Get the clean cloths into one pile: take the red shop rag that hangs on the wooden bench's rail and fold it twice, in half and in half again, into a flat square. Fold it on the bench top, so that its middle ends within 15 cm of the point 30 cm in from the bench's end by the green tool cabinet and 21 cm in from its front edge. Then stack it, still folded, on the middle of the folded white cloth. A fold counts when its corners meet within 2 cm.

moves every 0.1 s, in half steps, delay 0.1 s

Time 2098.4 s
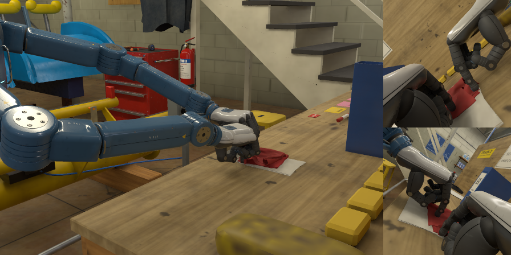C515 R539615554531589532573456552000t531564615i530583680m508563606r486557594l469554586e406561459 L550613581548583472438555556000t530438614i530425677m508453617r488456604l469445585e413542669

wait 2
L498498503
L498498506
L501500508
L503500510
L503500510
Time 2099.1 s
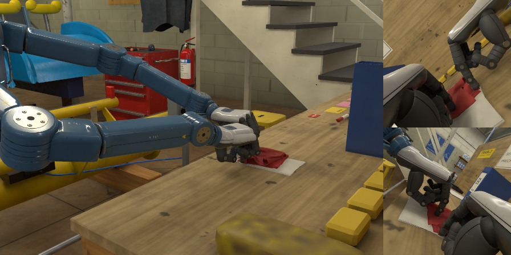C515 R539615554531589532573456552000t531564615i530583680m508563606r486557594l469554586e406561459 L550613582548583472438555556000t530438614i530425677m508453617r488456604l469445585e413542669

L500498510
L500498507
L500500507
hold
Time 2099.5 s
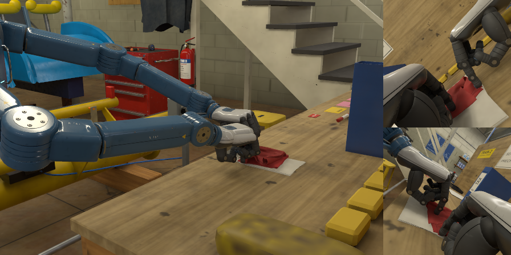C515 R539615554531589532573456552000t531564615i530583680m508563606r486557594l469554586e406561459 L551613584548583472438555556000t530438614i530425677m508453617r488456604l469445585e413542669

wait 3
L498496503
L498494503
L499488502
L497484500
